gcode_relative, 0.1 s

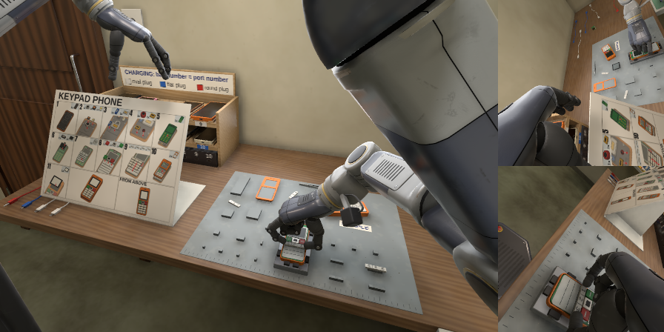R 312 -210 845, 0 0 -100, -1 100 0, 23, tips 17 21 107, 17 72 108, 6 45 65, -10 42 58, -22 41 52. L 429 195 1153, 0 0 -100, -42 91 0, 96, tips 15 12 123, 21 -106 124, 4 -106 125, -13 -107 122, -28 -104 102. Base. Camera -141 -245 1294, 83 25 -49, 29 -96 1

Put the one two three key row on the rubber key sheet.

T1 M100 (thumb) 0.1 -2.1 -0.1
T1 M100 (index) 0.0 2.0 -0.2
T1 M100 (ring) 0.0 -1.9 0.0
